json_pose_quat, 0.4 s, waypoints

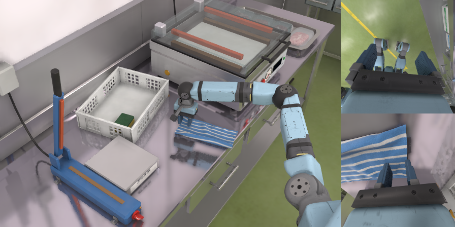R 344 -854 878, -1 0 -100, 86 -50 -1, 33. L 575 -14 1031, 0 0 -100, 0 -100 0, 94. Camera 609 420 2071, -11 -74 -66, -99 15 1
{"right": {"position": [0.344, -0.854, 0.878], "rotation": [0.002, -0.867, -0.499, 0.002], "gripper": 0.033}, "left": {"position": [0.575, -0.014, 1.031], "rotation": [0.000, -1.000, 0.000, 0.000], "gripper": 0.094}}

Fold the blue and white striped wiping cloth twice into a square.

{"right": {"position": [0.341, -0.852, 0.870], "rotation": [0.001, -0.866, -0.500, 0.002]}}
